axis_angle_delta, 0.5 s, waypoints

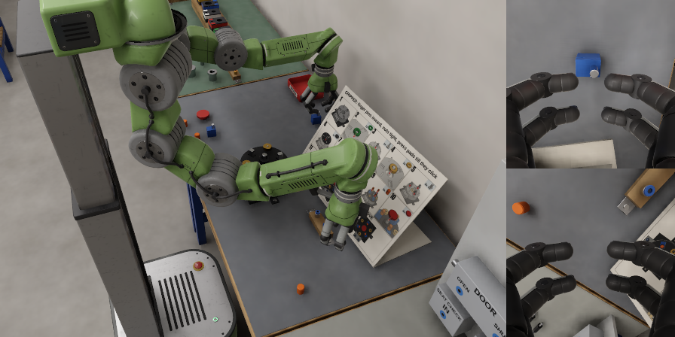R 425 -399 123, 0 0 -100, 76 65 0, 29, tips 18 -23 130, 18 23 131, -18 23 131, -18 -23 130. L 639 142 64, 0 -1 -100, 99 -11 0, 22, tips 18 19 131, 18 -19 130, -18 -18 131, -18 19 130. Base. Camera 8 -968 1012, 24 68 -70, 94 -34 -1

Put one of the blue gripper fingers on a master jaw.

right position: 0.0 0.0 0.0; rotation: 0.65 0.75 0.09 0.1; gripper: 2.9; thumb: 0.0 0.0 0.0; index: 0.0 0.0 0.0; middle: 0.0 0.0 -0.1; ring: 0.0 0.0 0.0
left position: 0.1 -0.1 0.0; rotation: 0.27 -0.95 -0.16 0.2; gripper: 2.2; thumb: 0.0 0.0 0.0; index: 0.0 -0.1 0.1; middle: 0.0 -0.1 0.0; ring: 0.0 0.0 0.0
base: 0.0 0.0 0.0
